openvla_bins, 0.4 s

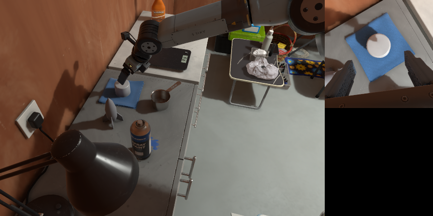R -130 -135 948, -41 40 82, 54 -62 57, 90. Camera 1529, 2 -67 -74

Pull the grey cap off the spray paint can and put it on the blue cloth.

142 115 101 128 128 128 243
